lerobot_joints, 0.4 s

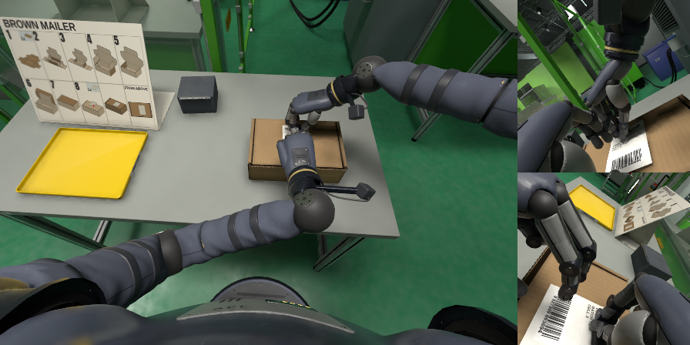R joints 85 37 -102 82 126 -45 -54, 556 -75 898, -5 12 -99, 16 98 11, 0, tips 15 49 121, 22 50 125, 7 49 124, -12 51 122, -28 53 110. L joints 25 -1 -69 111 -46 -95 66, 468 -72 926, 58 1 -82, -81 -15 -57, 33, tips 15 -23 124, 23 -70 126, 6 -71 125, -10 -40 66, -22 -39 60. Torso joints 688. Camera 116 4 1385, 53 3 -85, 6 -100 0
{"right_j1.pos": 84.7, "right_j2.pos": 36.6, "right_j3.pos": -101.6, "right_j4.pos": 82.1, "right_j5.pos": 125.7, "right_j6.pos": -45.1, "right_j7.pos": -53.5, "right_grip.pos": 0, "right_thumb_x.pos": 15.0, "right_thumb_y.pos": 49.1, "right_thumb_z.pos": 121.0, "right_index_x.pos": 22.0, "right_index_y.pos": 50.2, "right_index_z.pos": 125.3, "right_middle_x.pos": 7.1, "right_middle_y.pos": 49.2, "right_middle_z.pos": 123.6, "right_ring_x.pos": -12.4, "right_ring_y.pos": 50.6, "right_ring_z.pos": 121.5, "right_little_x.pos": -28.1, "right_little_y.pos": 53.4, "right_little_z.pos": 109.5, "left_j1.pos": 25.0, "left_j2.pos": -1.0, "left_j3.pos": -69.0, "left_j4.pos": 110.6, "left_j5.pos": -46.2, "left_j6.pos": -95.3, "left_j7.pos": 66.5, "left_grip.pos": 34, "left_thumb_x.pos": 15.4, "left_thumb_y.pos": -22.9, "left_thumb_z.pos": 124.3, "left_index_x.pos": 23.3, "left_index_y.pos": -70.3, "left_index_z.pos": 125.8, "left_middle_x.pos": 6.4, "left_middle_y.pos": -70.8, "left_middle_z.pos": 125.3, "left_ring_x.pos": -9.8, "left_ring_y.pos": -40.4, "left_ring_z.pos": 65.8, "left_little_x.pos": -21.6, "left_little_y.pos": -38.9, "left_little_z.pos": 59.9, "t1.pos": 688.3}

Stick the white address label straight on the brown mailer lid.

{"right_j1.pos": 85.8, "right_j2.pos": 37.2, "right_j3.pos": -101.4, "right_j4.pos": 83.5, "right_j5.pos": 125.3, "right_j6.pos": -46.1, "right_j7.pos": -51.9, "right_grip.pos": 0, "right_thumb_x.pos": 20.3, "right_thumb_y.pos": 79.1, "right_thumb_z.pos": 101.1, "right_index_x.pos": 18.6, "right_index_y.pos": 28.2, "right_index_z.pos": 113.9, "right_middle_x.pos": 4.8, "right_middle_y.pos": 39.4, "right_middle_z.pos": 119.1, "right_ring_x.pos": -12.4, "right_ring_y.pos": 51.4, "right_ring_z.pos": 121.5, "right_little_x.pos": -27.5, "right_little_y.pos": 54.2, "right_little_z.pos": 109.5, "left_j1.pos": 26.1, "left_j2.pos": 9.7, "left_j3.pos": -67.2, "left_j4.pos": 123.6, "left_j5.pos": -41.0, "left_j6.pos": -90.7, "left_j7.pos": 62.1, "left_grip.pos": 51, "left_thumb_x.pos": 15.3, "left_thumb_y.pos": -11.7, "left_thumb_z.pos": 124.4, "left_index_x.pos": 23.4, "left_index_y.pos": -82.0, "left_index_z.pos": 125.8, "left_middle_x.pos": 6.4, "left_middle_y.pos": -82.3, "left_middle_z.pos": 125.3, "left_ring_x.pos": -9.8, "left_ring_y.pos": -40.4, "left_ring_z.pos": 65.6, "left_little_x.pos": -21.5, "left_little_y.pos": -38.9, "left_little_z.pos": 59.9, "t1.pos": 688.1}
